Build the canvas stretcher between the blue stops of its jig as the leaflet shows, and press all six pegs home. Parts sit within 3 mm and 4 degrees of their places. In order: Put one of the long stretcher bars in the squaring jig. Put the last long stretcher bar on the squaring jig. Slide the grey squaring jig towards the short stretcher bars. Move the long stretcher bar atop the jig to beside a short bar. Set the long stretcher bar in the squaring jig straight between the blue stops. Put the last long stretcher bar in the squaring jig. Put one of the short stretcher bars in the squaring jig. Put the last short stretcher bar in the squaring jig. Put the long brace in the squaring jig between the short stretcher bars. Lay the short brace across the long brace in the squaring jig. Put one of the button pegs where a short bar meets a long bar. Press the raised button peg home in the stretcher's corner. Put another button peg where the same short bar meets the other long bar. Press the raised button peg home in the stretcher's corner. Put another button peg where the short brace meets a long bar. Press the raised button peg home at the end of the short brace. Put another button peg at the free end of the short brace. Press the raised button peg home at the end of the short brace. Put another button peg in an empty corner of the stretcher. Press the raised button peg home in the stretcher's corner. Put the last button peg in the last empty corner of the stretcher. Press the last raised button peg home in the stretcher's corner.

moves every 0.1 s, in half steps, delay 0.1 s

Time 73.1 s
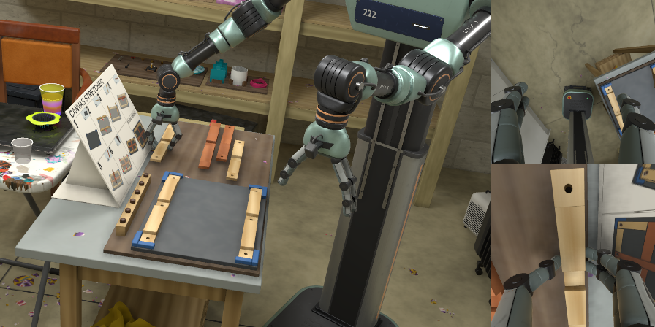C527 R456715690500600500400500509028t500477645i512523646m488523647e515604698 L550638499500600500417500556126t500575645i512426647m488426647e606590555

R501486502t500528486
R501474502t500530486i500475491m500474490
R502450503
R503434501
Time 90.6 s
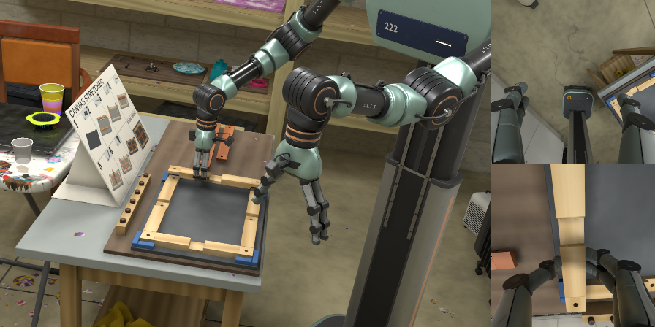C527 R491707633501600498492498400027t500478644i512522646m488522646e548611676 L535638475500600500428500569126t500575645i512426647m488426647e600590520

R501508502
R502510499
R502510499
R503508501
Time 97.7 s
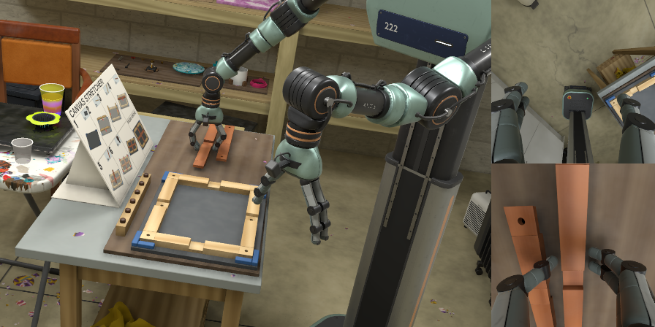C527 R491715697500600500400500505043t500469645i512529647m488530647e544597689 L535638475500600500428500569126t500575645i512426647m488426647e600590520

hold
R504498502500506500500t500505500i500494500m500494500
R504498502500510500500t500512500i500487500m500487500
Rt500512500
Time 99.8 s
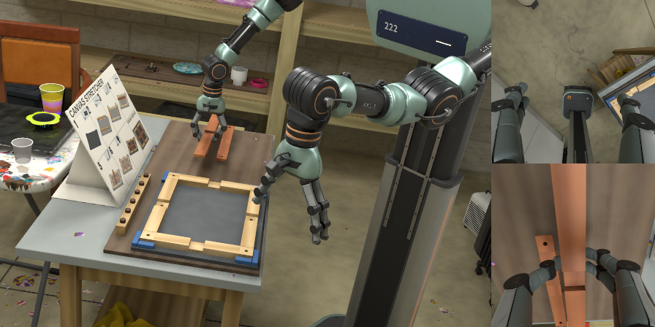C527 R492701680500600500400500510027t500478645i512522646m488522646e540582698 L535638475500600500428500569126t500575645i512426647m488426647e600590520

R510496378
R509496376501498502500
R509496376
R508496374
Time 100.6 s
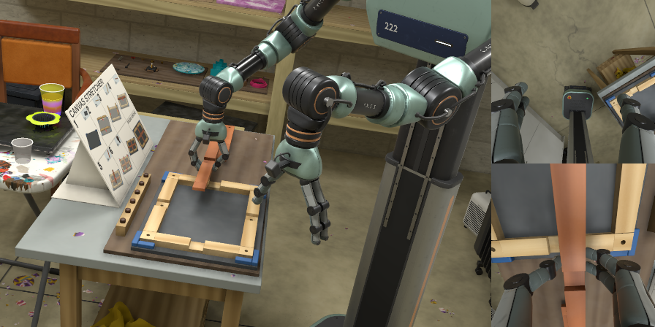C527 R495701629499600501400499509027t500478645i512522646m488522646e550612675 L535638475500600500428500569126t500575645i512426647m488426647e600590520

R512496377
R512496377
R511498375
R511502382
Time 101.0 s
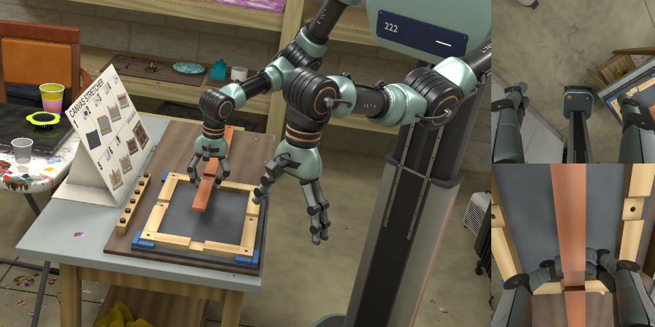C527 R497701603499600501400499508027t500478645i512522646m488522646e554623652 L535638475500600500428500569126t500575645i512426647m488426647e600590520

R509510402
R508518431
R505520464
R504516491501500502500
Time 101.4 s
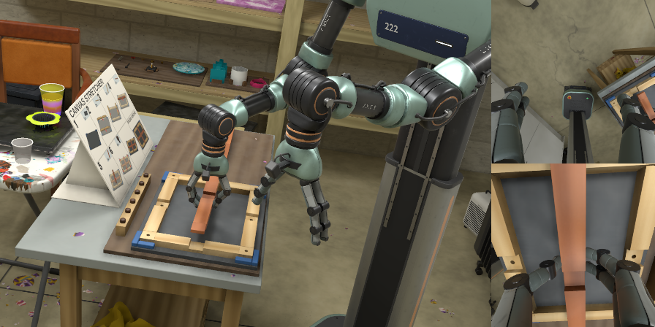C527 R498704584499600502400499508027t500478645i512522646m488522646e555625636 L535638474500600500428500569126t500575645i512426647m488426647e600590520

R503510501
R503506501
R501502502
hold
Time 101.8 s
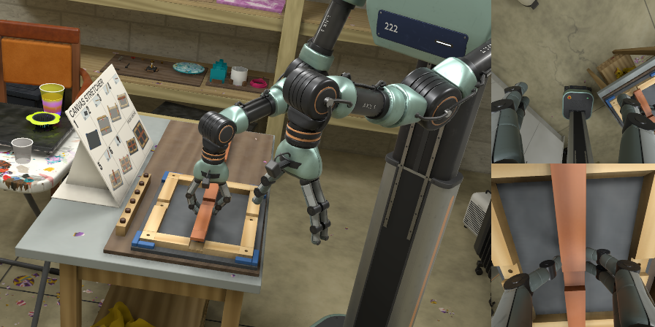C527 R498706584499600502400498508027t500478645i512522646m488522646e555626634 L535638475500600500428500569126t500575645i512426647m488426647e600590520

hold
hold
hold
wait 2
R501498502
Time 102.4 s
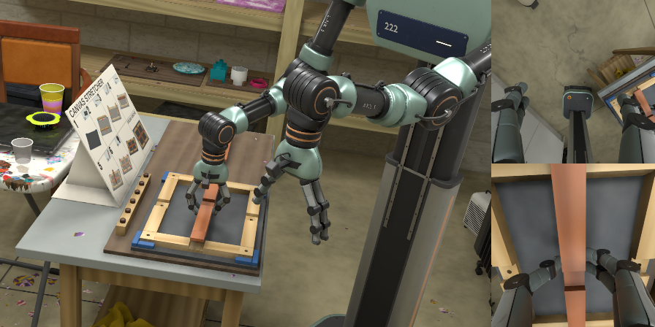C527 R498707584498600502400498508027t500478645i512522646m488522646e555626635 L535638475500600500428500569126t500575645i512426647m488426647e600590520

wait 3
R503500501
R502504499500498500500
R502508499
R502508499
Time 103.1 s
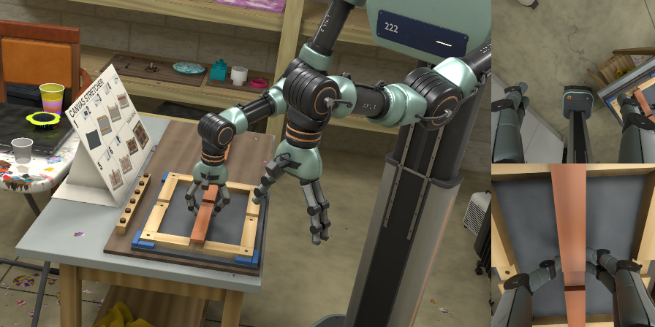C527 R498708584499600502400498507027t500478645i512522646m488522646e555625634 L535638475500600500428500569126t500575645i512426647m488426647e600590520

R503508501
R502508499
R502508499
R503510501
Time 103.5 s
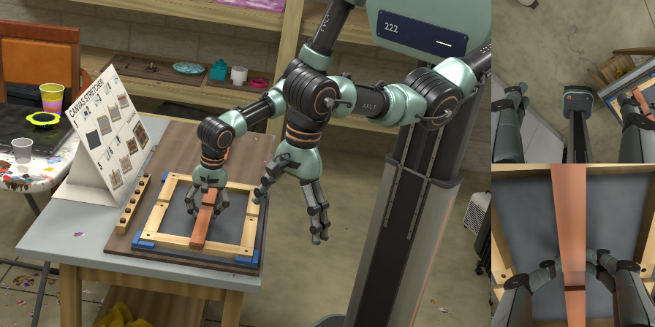C527 R498710584499600502400498507027t500478645i512522646m488522646e555625633 L535638475500600500428500569126t500575645i512426647m488426647e600590520

R503510501
R503510501
R503512501
R503498501
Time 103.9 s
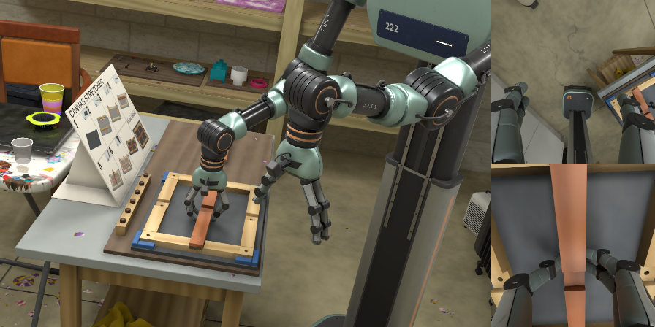C527 R498711584498600502400498507027t500478645i512522646m488522646e554625632 L536638475500600500428500569126t500575645i512426647m488426647e600590520

hold
hold
hold
hold
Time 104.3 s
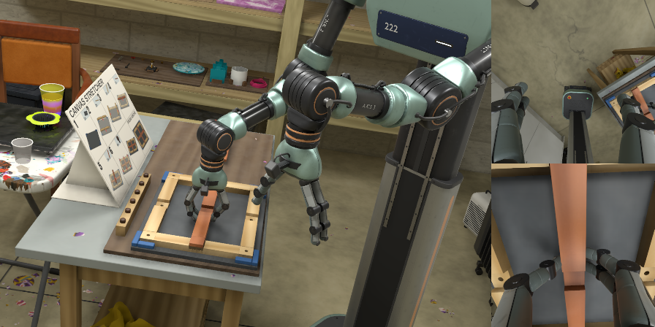C527 R498711584499600502400498507027t500478645i512522646m488522646e554625633 L535638474500600500428500569126t500575645i512426647m488426647e600590520

hold
hold
R504494502504500500500
R504490502507500500500
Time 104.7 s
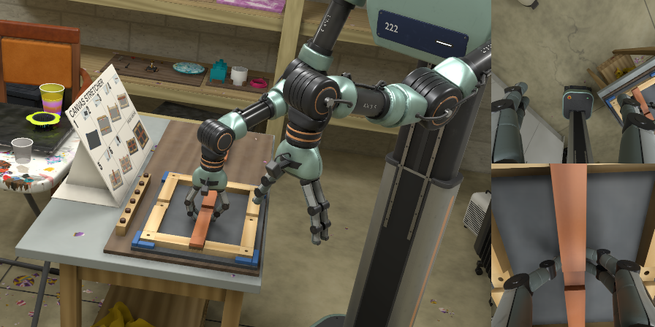C527 R498711584499600503400498507027t500478645i512522646m488522646e555625632 L535638475500600500428500569126t500575645i512426647m488426647e600590520

hold
R503498501
R503504501
R503508501
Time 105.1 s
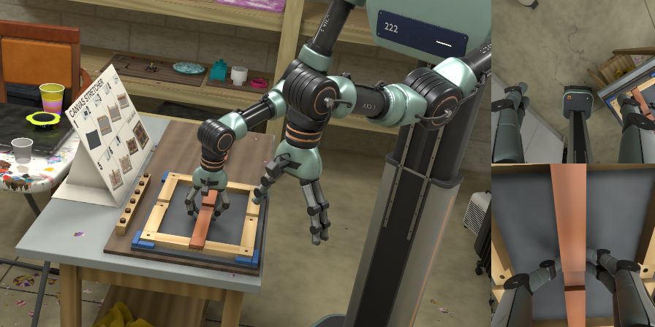C527 R498711584498600505400498507027t500478645i512522646m488522646e555625631 L535638475500600500428500569126t500575645i512426647m488426647e600590520

R501508502
R501508502
R501508502
R503510501
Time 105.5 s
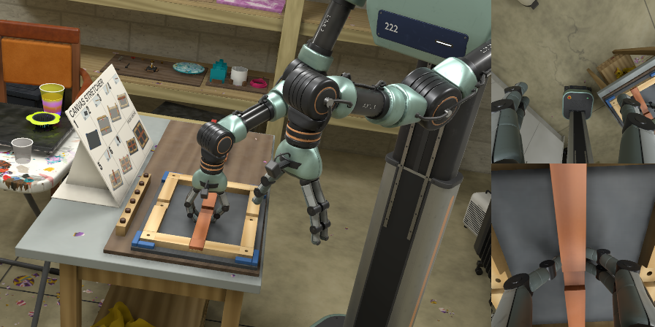C527 R498713584498600505400498507027t500478645i512522646m488522646e554625631 L535638475500600500428500569126t500575645i512426647m488426647e600590520

R500498500
R503498501
hold
hold
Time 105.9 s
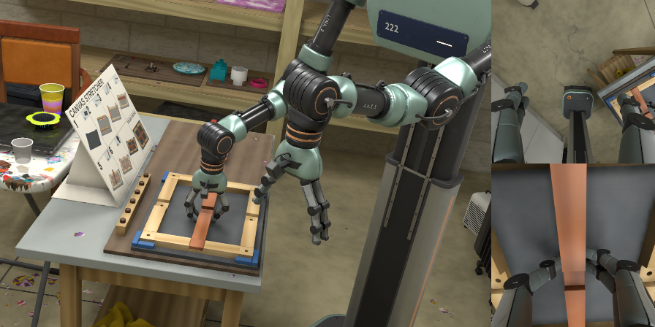C527 R498713584498600505400498507027t500478645i512522646m488522646e554625631 L535638475500600500428500569126t500575645i512426647m488426647e600590520

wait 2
Rt500529487
R503500501t500514495i500487496m500488496
Rt500499500i500500501m500500501
Rt500499500i500502500m500502500
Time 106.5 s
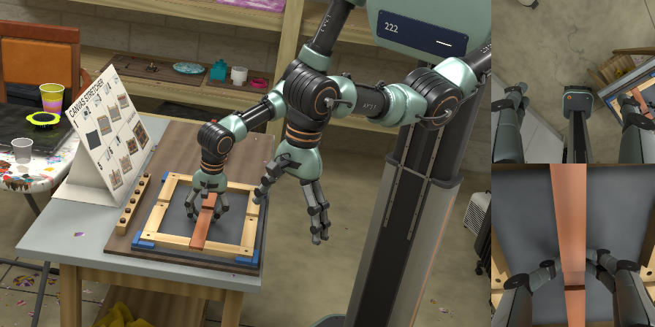C527 R498713584498600505400498507028t500477645i512522646m488522646e554625631 L535638475500600500428500569126t500575645i512426647m488426647e600590520

R504498502t500498500i500503500m500503500
R502490503t500497500i500504500m500504500
R501480502t500495500i500505500m500504500
R501462502
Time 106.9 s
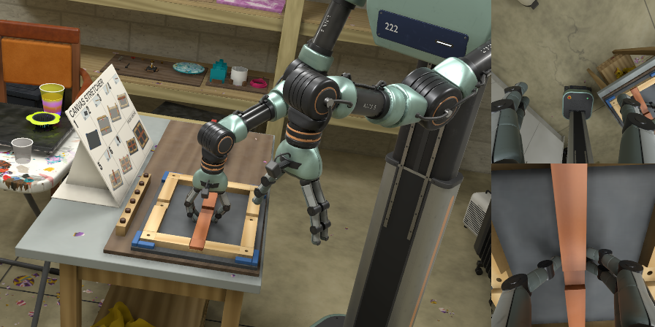C527 R498712584498600505400498507035t500474645i512526647m488526647e555625632 L535638475500600500428500569126t500575645i512426647m488426647e600590520

R504452507
R505456535
R506470570
R507486602
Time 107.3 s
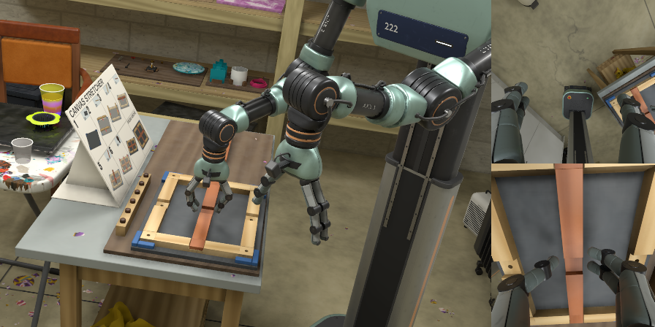C527 R498704589498600505400498507041t500470645i512529647m488529647e556625641 L535638474500600500428500569126t500575645i512426647m488426647e600590520

R509494620499500498500
R512498625
R512498627497500499500
R511498623
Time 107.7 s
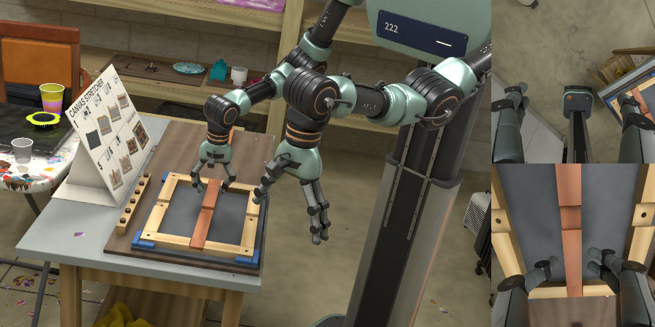C527 R500703613499600504400499507041t500470645i512529647m488529647e556619667 L535638475500600500428500569126t500575645i512426647m488426647e600590520

R512496620
R511496623499500498500
R511496626
R510496624
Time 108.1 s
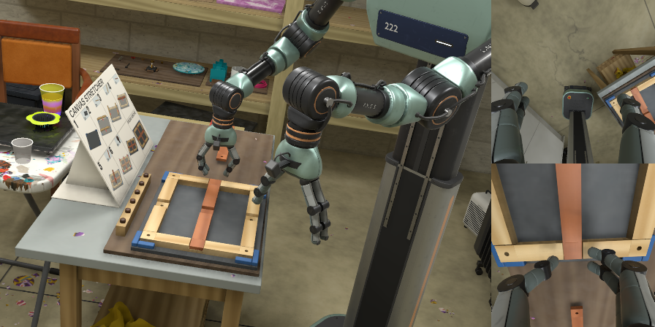C527 R502702639499600503400499507041t500470645i512529647m488529647e551603688 L535638475500600500428500569126t500575645i512426647m488426647e600590520

R510496624
R511496626497500499500
R508498622
R511498623
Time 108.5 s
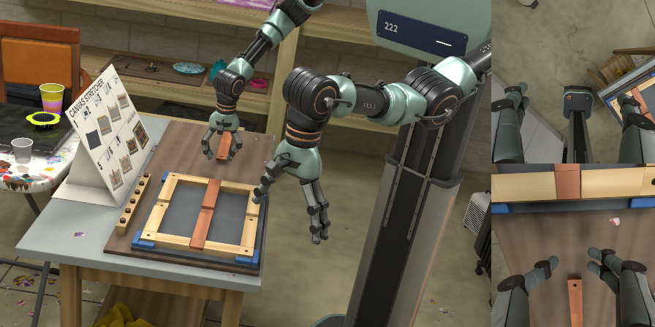C527 R504702664500600502400500507041t500470645i512529647m488529647e545584700 L535638475500600500428500569126t500575645i512426647m488426647e600590520

R511498623
R511498623
R508498618497500499500
R509506596
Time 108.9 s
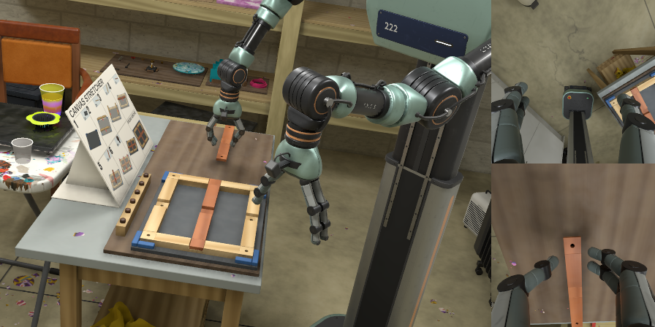C527 R505702690500600501400500507041t500470645i512529647m488529647e542574703 L535638475500600500428500569126t500575645i512426647m488426647e600590520

R507514571
R507518538
R506516513
R503512501
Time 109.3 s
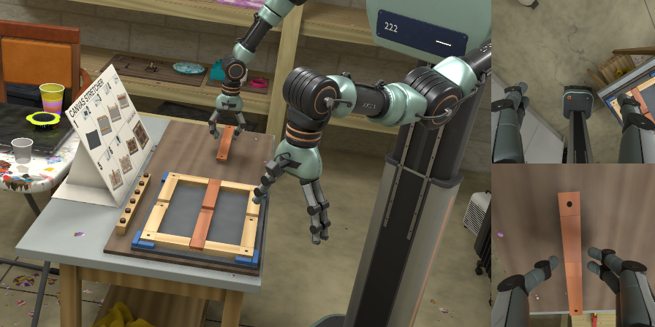C527 R506705702500600500400500507041t500470645i512529647m488529647e546578703 L535638475500600500428500569126t500575645i512426647m488426647e600590520

R502506499
hold
R503500501
hold
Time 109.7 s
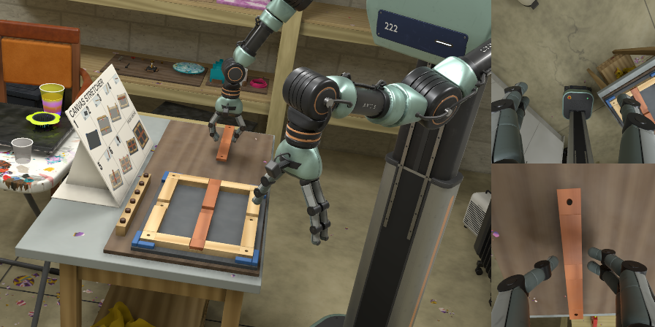C527 R506707702500600500400500507041t500470645i512529647m488529647e547580703 L535638475500600500428500569126t500575645i512426647m488426647e600590520

hold
R504512500
R504526500
R506534498
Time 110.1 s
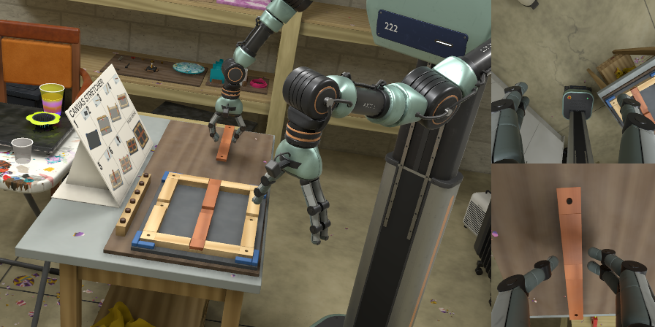C527 R506709702500600500400500507041t500470645i512529647m488529647e549584701 L535638475500600500428500569126t500575645i512426647m488426647e600590520

R504530500t500503501i500496500m500495500
R503522501t500511501i500488500m500487500
R503512501t500511500i500488500
Rt500503499i500498499m500498499
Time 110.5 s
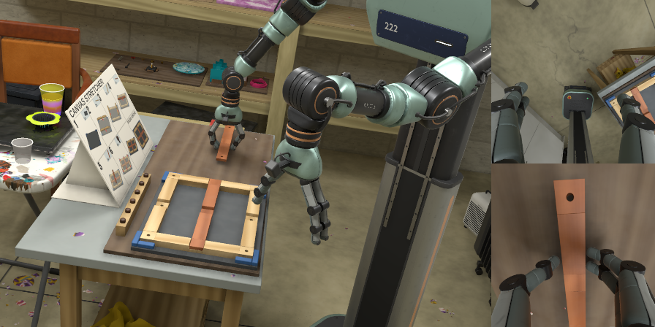C527 R507715702500600500400500507031t500475646i512523647m488523647e551590698 L535638475500600500428500569126t500575645i512426647m488426647e600590520

Rt500513494i500492496m500490495
R503500501t500525488i500483493m500481492
Rt500530485i500478491m500476490
R503488501
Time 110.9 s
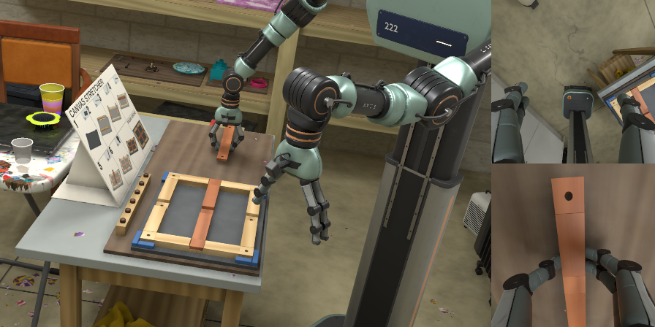C527 R507715702500600500400500507028t500477645i512523646m488522646e551591698 L535638475500600500428500569126t500575645i512426647m488426647e600590520

R503476501t500530486i500476491m500474490
R501456502
R502442499t500529486
R502438499
